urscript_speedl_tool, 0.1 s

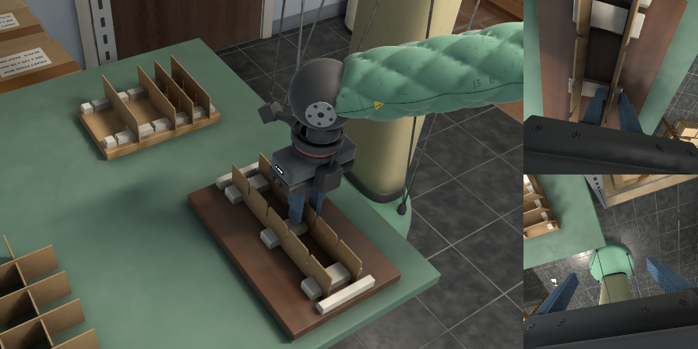R -120 457 1148, 0 100 0, -50 0 87, 110. L 101 641 591, 0 100 0, 84 0 54, 24. Camera 696, 4 70 72, 100 -6 0

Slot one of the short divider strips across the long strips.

speedl(in_tool([0.000, 0.000, 0.000, 0.00, 0.00, 0.00]), a=5) # right
rq_move(0) # right
speedl(in_tool([-0.004, 0.001, -0.015, 0.00, 0.00, 0.00]), a=5) # left
rq_move(199) # left
